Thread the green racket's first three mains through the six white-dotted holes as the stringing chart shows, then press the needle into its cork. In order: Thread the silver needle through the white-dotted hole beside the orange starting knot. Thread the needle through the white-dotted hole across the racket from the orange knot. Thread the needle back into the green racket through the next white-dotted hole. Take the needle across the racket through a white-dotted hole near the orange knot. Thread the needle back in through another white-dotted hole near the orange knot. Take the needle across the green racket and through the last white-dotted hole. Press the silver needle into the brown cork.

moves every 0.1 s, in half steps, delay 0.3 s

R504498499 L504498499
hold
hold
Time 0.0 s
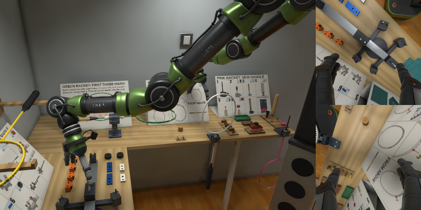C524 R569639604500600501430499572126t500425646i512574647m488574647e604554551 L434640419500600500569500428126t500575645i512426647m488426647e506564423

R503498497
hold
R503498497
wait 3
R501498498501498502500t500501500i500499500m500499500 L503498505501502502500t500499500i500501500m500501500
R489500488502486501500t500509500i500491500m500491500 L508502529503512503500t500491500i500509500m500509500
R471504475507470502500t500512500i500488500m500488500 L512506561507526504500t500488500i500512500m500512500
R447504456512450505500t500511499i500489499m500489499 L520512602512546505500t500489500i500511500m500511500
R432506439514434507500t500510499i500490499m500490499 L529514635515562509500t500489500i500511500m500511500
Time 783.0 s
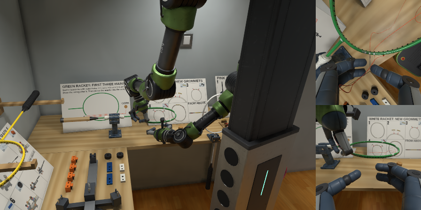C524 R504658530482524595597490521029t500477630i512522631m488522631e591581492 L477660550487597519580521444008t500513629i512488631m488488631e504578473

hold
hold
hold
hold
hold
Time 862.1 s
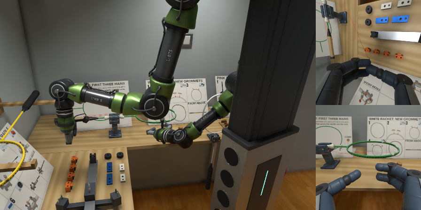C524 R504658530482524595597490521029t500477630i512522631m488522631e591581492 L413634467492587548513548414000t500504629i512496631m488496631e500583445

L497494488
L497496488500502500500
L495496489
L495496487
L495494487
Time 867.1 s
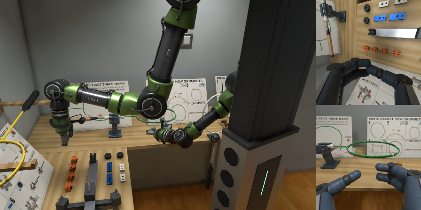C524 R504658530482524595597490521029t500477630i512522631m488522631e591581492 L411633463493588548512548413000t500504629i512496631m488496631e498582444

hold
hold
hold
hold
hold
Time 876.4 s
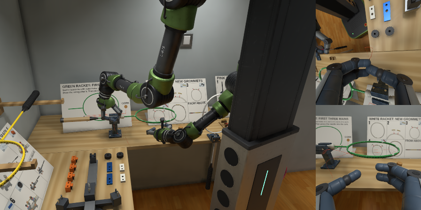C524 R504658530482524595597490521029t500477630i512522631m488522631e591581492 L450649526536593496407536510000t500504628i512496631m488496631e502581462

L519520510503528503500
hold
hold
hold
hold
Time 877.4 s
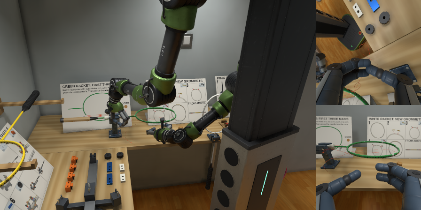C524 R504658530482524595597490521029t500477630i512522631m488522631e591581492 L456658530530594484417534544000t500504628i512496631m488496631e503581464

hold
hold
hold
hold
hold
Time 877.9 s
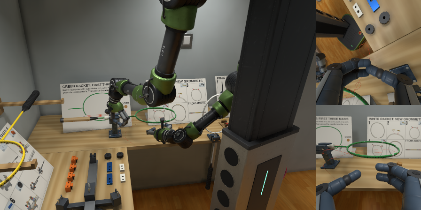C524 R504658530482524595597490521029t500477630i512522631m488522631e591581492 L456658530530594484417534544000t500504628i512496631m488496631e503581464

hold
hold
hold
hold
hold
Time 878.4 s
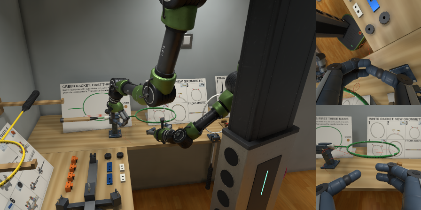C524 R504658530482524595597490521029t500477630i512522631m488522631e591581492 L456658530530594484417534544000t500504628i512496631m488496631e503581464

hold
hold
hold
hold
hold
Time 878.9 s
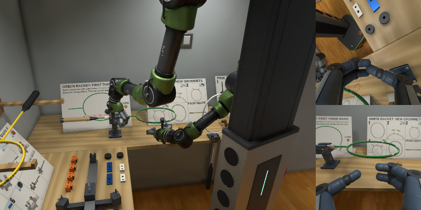C524 R504658530482524595597490521029t500477630i512522631m488522631e591581492 L456658530530594484417534544000t500504628i512496631m488496631e503581464

hold
hold
hold
hold
hold
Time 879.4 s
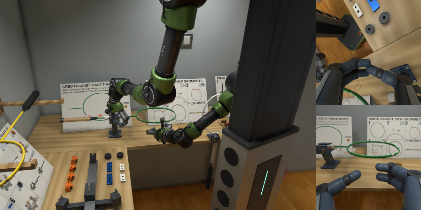C524 R504658530482524595597490521029t500477630i512522631m488522631e591581492 L456658530530594484417534544000t500504628i512496631m488496631e503581464

L506504498500504500500
L508508498500508500500
L513518501500514500500
L517524504500518500500
L523522510500520500500
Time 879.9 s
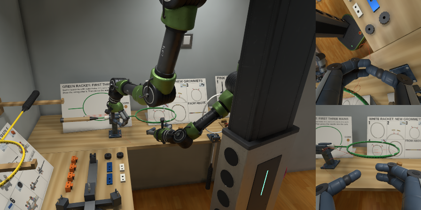C524 R504658530482524595597490521029t500477630i512522631m488522631e591581492 L456658530530594484417534545000t500504628i512496631m488496631e503581464

L529516517500520500500
L533508524500518500500
L536504528500516500500
L537500532500516500500
L538500534502514499500
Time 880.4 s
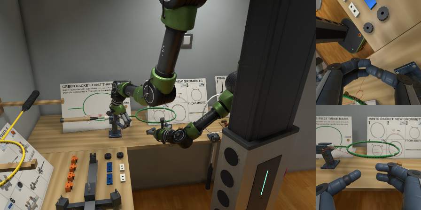C524 R504658530482524595597490521029t500477630i512522631m488522631e591581492 L459662531528594481423534553000t500504628i512496631m488496631e504581465

L536498536502510499500
L534494537
L533494533
L530494529
L527494526
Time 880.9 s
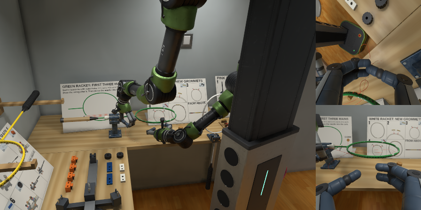C524 R504658530482524595597490521029t500477630i512522631m488522631e591581492 L465663537526594478428534561000t500504628i512496631m488496631e504580468

L523494523
L517494518
L514494513
hold
hold
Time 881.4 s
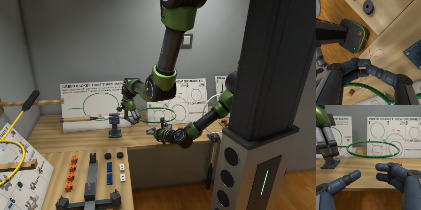C524 R504658530482524595597490521029t500477630i512522631m488522631e591581492 L471662543526594478429534562000t500504628i512496631m488496631e505579471

L504496499
hold
hold
hold
hold
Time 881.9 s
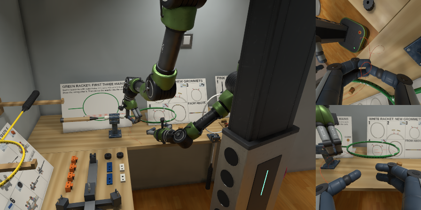C524 R504658530482524595597490521029t500477630i512522631m488522631e591581492 L472661545526594478429534562000t500504628i512496631m488496631e505579472

L502500501
L502500506
L503502510
L504502509
L506502507
L505500505
hold
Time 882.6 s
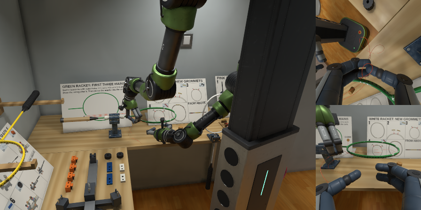C524 R505658530482524595597490521029t500477630i512522631m488522631e591581492 L473661546526594478429534562000t500504628i512496631m488496631e505578473

L502498501
hold
hold
hold
hold
hold
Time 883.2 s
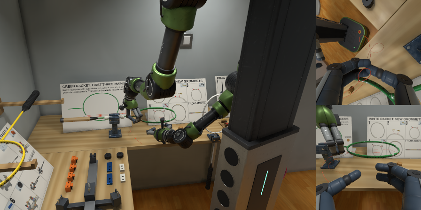C524 R504658530482524595597490521029t500477630i512522631m488522631e591581492 L473662547526594478429534562000t500504628i512496631m488496631e505578474

hold
L504498499
hold
L504498501
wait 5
L504498501
hold
L504496501
hold
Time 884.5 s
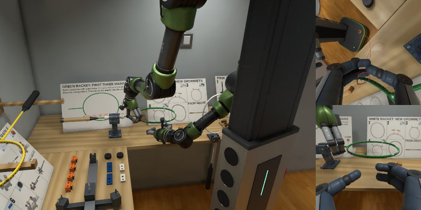C524 R504658530482524595597490521029t500477630i512522631m488522631e591581492 L473662548526594478429534562000t500504628i512496631m488496631e505578474

L504496501
hold
hold
hold
hold
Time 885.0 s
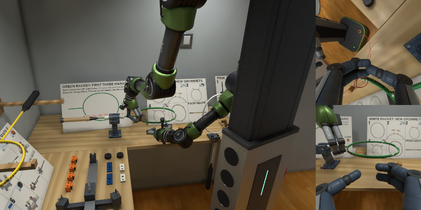C524 R504658530482524595597490521029t500477630i512522631m488522631e591581492 L474662548526594478429534562000t500504628i512496631m488496631e505578474

hold
L502500499
L502500501
hold
L502498501
L502498501
hold
L502500501
L505500503
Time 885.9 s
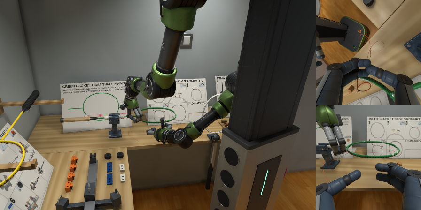C524 R504658530482524595597490521029t500477630i512522631m488522631e591581492 L474662548526594478429534562000t500504628i512496631m488496631e505578475

L505498503
L505498503
L505498503
L505498505
L505498505
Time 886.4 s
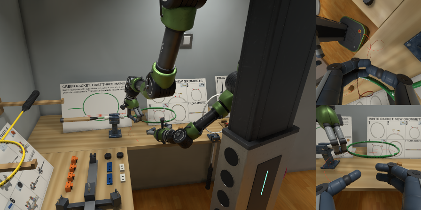C524 R505658530482524595597490521029t500477630i512522631m488522631e591581492 L474662549526594478429534562000t500504628i512496631m488496631e505578475

L505498505
L505498503
L501498498
hold
hold
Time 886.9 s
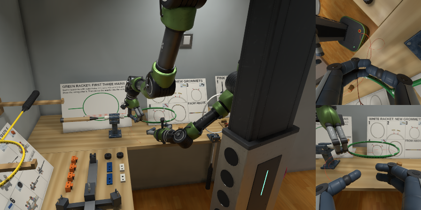C524 R505658530482524595597490521029t500477630i512522631m488522631e591581492 L475662550526594478429534562000t500504628i512496631m488496631e505577476

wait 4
L502498499
hold
L502498501
L504498501
hold
L507498502
hold
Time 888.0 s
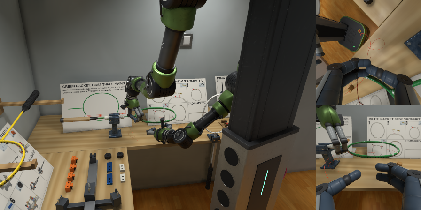C524 R505658530482524595597490521029t500477630i512522631m488522631e591581492 L475662550526594478429534562000t500504628i512496631m488496631e505577476

L507500502
L507500502
hold
L504498501
hold
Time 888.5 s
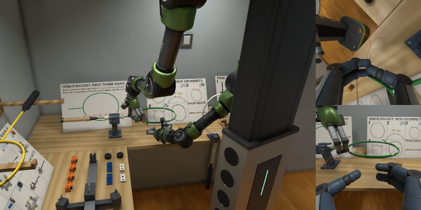C524 R504658530482524595597490521029t500477630i512522631m488522631e591581492 L475662550526594478429534562000t500504628i512496631m488496631e505577476

hold
hold
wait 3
Lt500501500i500500499m500500499
Lt500505501i500495500m500496500
Lt500508501i500493500m500493500
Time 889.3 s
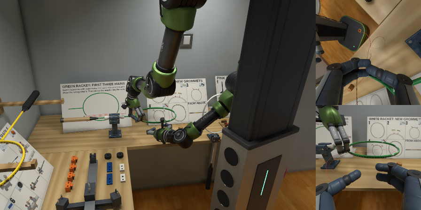C524 R504658530482524595597490521029t500477630i512522631m488522631e591581492 L476662551526594478429534562000t500504628i512496631m488496631e505577476

hold
hold
hold
hold
hold
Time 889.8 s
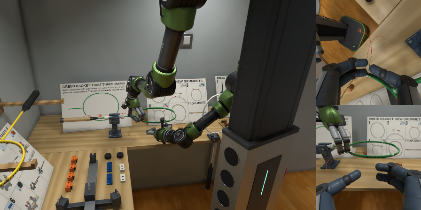C524 R505658530482524595597490521029t500477630i512522631m488522631e591581492 L476662551526594478429534562004t500511629i512490631m488490631e505577476

hold
hold
hold
hold
hold
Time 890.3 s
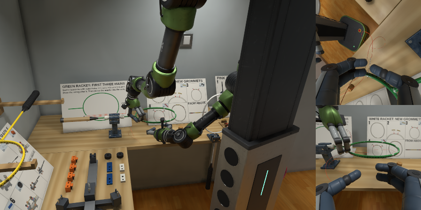C524 R505658530482524595597490521029t500477630i512522631m488522631e591581492 L476662551526594478429534562005t500512629i512489631m488489631e505577476

hold
L499498498
hold
hold
hold
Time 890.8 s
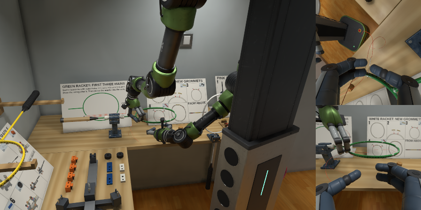C524 R505658530482524595597490521029t500477630i512522631m488522631e591581492 L476662551526594478429534562005t500512629i512489631m488489631e505577476

hold
hold
hold
hold
hold
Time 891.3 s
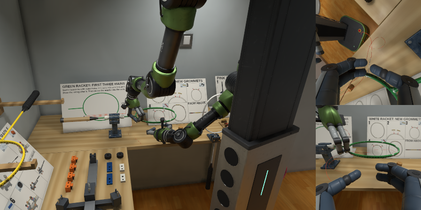C524 R504658530482524595597490521029t500477630i512522631m488522631e591581492 L476662551526594478429534562005t500512629i512489631m488489631e505577476

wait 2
L502492499
L501486502
L501480502
L498478501
L495482497503500505500
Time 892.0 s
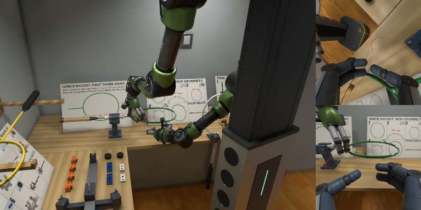C524 R505658530482524595597490521029t500477630i512522631m488522631e591581492 L476662551526594478429534562005t500512630i512489631m488489631e505577476

L490486492509500510500
L484492486512500515500
L481496482515500519500
L478500481516500521500
L479502483518500522500
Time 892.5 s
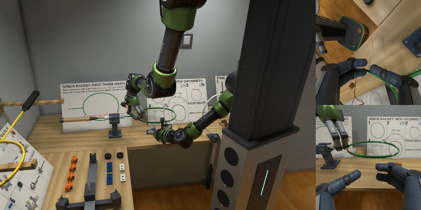C524 R504658531482524595597490521029t500477630i512522631m488522631e591581492 L475658551524595479429532562005t500512629i512489631m488489631e505578474

L477502483518500522500
L479504483518498522500
L479502483518498522500
L479502483518498520500
L481502484517500518500
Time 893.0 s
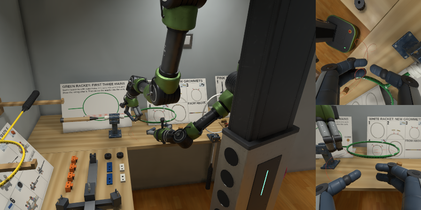C524 R505658530482524595597490521029t500477630i512522631m488522631e591581492 L470659548511599490425515565005t500512630i512489631m488489631e509581465

L484502486514500515500
hold
hold
hold
L501500498501500502500
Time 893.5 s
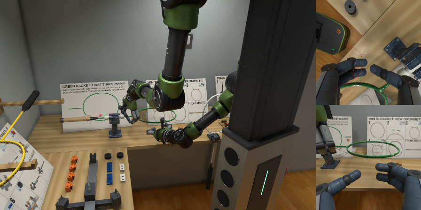C524 R505658530482524595597490521029t500477630i512522631m488522631e591581492 L465659545498600501424498565005t500512630i512489631m488489631e512583457

hold
hold
L502498499
hold
hold
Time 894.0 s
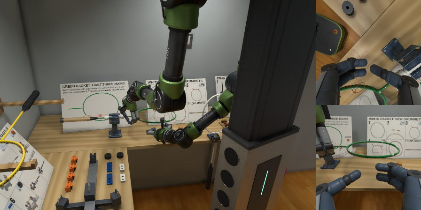C524 R504658531482524595597490521029t500477630i512522631m488522631e591581492 L465660545496600503424495565005t500512630i512489631m488489631e513583455

hold
hold
hold
hold
hold
L502506499
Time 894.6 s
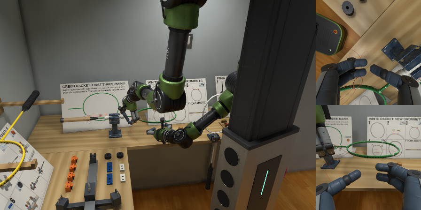C524 R504658530482524595597490521029t500477630i512522631m488522631e591581492 L465660545496600503424495565005t500512630i512489631m488489631e513583455

L502514499
L502518499
L502520499
L504516501
L504514501
hold
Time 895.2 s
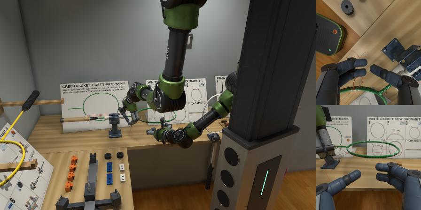C524 R505658530482524595597490521029t500477630i512522631m488522631e591581492 L465662545496600503424495565005t500512630i512489631m488489631e513583456

hold
hold
hold
hold
hold
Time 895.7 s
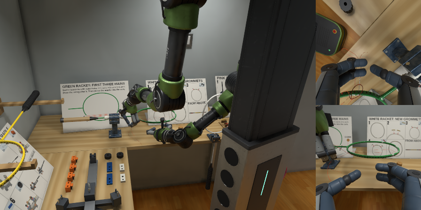C524 R504658530482524595597490521029t500477630i512522631m488522631e591581492 L465664545496600503424495565005t500512630i512489631m488489631e512583457

L504498501
L507498504
L508498506
L510498506
L510498506
L510498508
L511498510
L511498510
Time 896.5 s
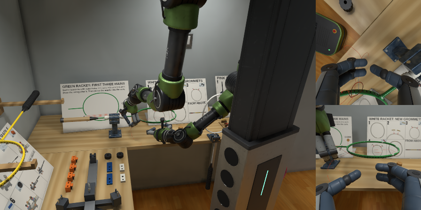C524 R504658530482524595597490521029t500477630i512522631m488522631e591581492 L466664546496600503424495565005t500512630i512489631m488489631e512583457

L511498510
L513498509
L502498499
hold
hold
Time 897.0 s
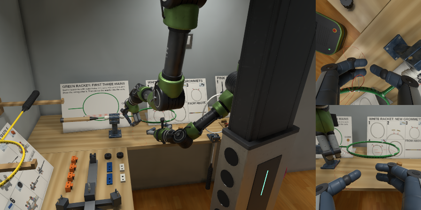C524 R504658530482524595597490521029t500477630i512522631m488522631e591581492 L467664547496600503424495565005t500512630i512489631m488489631e512583458

hold
hold
Lm500499501
hold
hold
